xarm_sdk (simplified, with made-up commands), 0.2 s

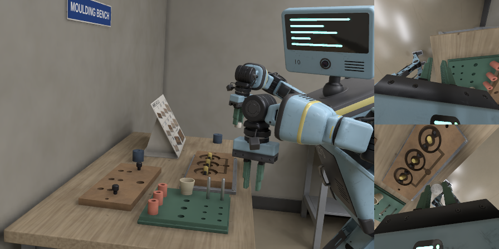R 409 -284 216, 6 -8 -100, -64 -77 2, 28. L 428 403 171, 0 0 -100, 91 -42 0, 21. Base. Camera 583 1400 519, 3 -98 -19, -100 -4 6
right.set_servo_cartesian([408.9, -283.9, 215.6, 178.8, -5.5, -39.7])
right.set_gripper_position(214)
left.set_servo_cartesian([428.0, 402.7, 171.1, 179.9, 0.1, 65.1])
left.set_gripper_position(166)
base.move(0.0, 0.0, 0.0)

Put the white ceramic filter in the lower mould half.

right.set_servo_cartesian([408.7, -284.9, 215.5, 178.8, -5.5, -39.7])
right.set_gripper_position(8)
left.set_servo_cartesian([427.9, 402.1, 171.4, 179.9, 0.1, 65.1])
base.move(6.8, 19.1, -0.7)
